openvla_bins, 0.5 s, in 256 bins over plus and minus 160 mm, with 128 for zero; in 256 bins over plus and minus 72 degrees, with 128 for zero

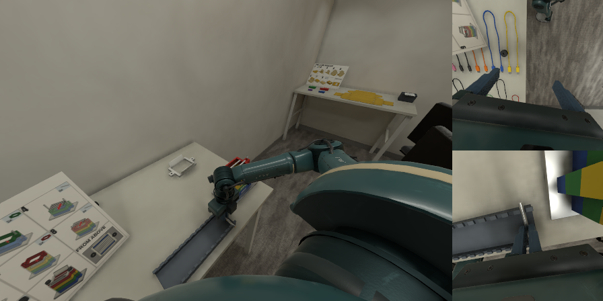R -7 251 579, 0 80 60, 68 -44 59, 7. L -431 447 -4, 0 80 61, 58 49 -64, 110. Base. Head -36 37. Camera 580, 0 -80 -61

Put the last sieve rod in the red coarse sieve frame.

136 84 89 127 153 146 0 128 128 128 128 128 128 255 128 128 128 128 128
